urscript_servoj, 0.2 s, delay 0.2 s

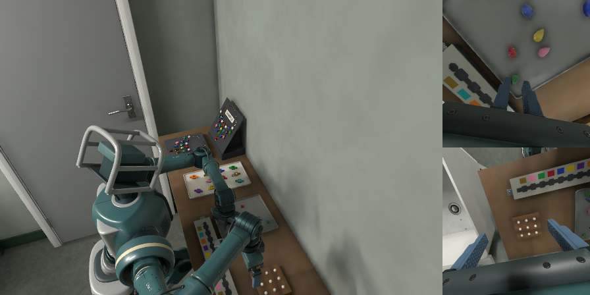R joints -10 123 30 112 -53 92 -145, 353 -326 237, 0 0 -100, 0 100 0, 110. L joints 83 9 -83 100 -96 97 133, 376 -43 42, 1 0 -100, 67 -74 0, 22. Torso joints 255. Base. Camera 157 -792 1124, 21 75 -63, 95 -31 -5
servoj([-0.1715, 2.1524, 0.5160, 1.9596, -0.9282, 1.6039, -2.5375]) # right
rq_move(0) # right
servoj([1.4471, 0.1496, -1.4454, 1.7421, -1.6791, 1.6949, 2.3157]) # left
rq_move(204) # left
set_torso([0.255])
set_base([0.000, 0.000, 0.0000])

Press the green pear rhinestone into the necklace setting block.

servoj([1.4147, 0.1561, -1.4768, 1.7447, -1.7168, 1.6644, 2.3123]) # left
set_base([0.000, 0.000, 0.0001])
